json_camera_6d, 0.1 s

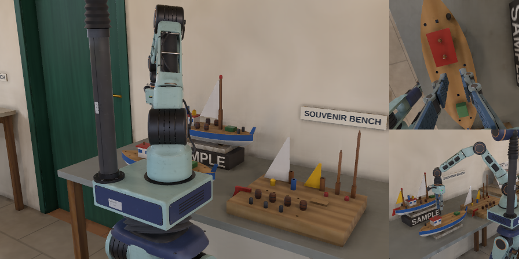R -147 5 1660, 1 96 27, 57 -23 79, 28. Base. Camera 609, -1 -96 -26
{"arm": {"position": [-0.147, 0.005, 1.660], "rotation": [-0.825, -0.146, 0.546, 0.565, -0.230, 0.792], "gripper": 0.028}, "base": [0.000, 0.000, 0.000]}

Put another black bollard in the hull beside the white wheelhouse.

{"arm": {"position": [-0.106, 0.016, 1.624], "rotation": [-0.825, -0.138, 0.549, 0.565, -0.223, 0.794], "gripper": 0.028}, "base": [0.000, 0.000, 0.000]}
